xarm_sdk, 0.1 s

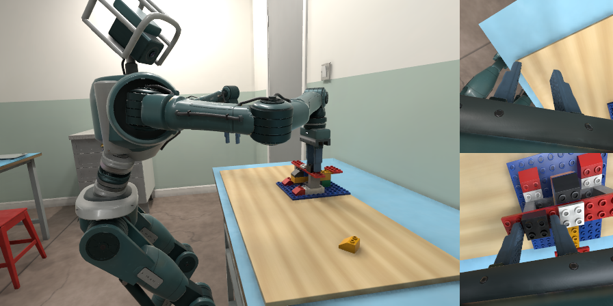R 530 -259 107, 0 0 -100, 21 98 0, 39. L 418 159 142, 0 0 -100, 61 -79 0, 42. Base. Camera 20 -905 325, 33 92 -21, 94 -35 -5
right.set_servo_cartesian([529.7, -259.3, 107.3, 179.9, 0.3, 168.1])
right.set_gripper_position(298)
left.set_servo_cartesian([418.4, 159.1, 142.0, -179.9, 0.0, 37.9])
left.set_gripper_position(324)
base.move(0.0, 0.0, 0.0)

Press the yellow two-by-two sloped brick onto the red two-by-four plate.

right.set_servo_cartesian([529.8, -259.1, 109.3, 179.9, 0.3, 168.1])
right.set_gripper_position(352)
left.set_servo_cartesian([418.3, 159.0, 142.2, -179.9, 0.0, 37.9])
left.set_gripper_position(328)
base.move(-0.2, -0.1, 0.0)
